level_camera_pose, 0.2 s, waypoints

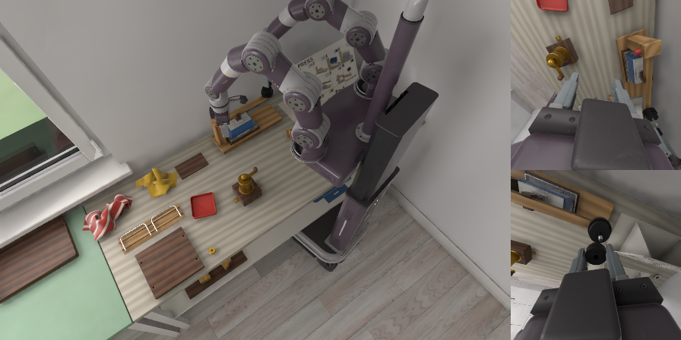R -20 1065 1082, -1 100 -1, 44 1 90, 37. L -194 1028 800, 0 100 0, -8 0 100, 62. Base. Camera 1345, -6 86 50, 100 7 0
R495766520499600499544501590037 L452757450500600500492500600062 B500500500

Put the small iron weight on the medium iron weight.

R494768524499600500544501590025
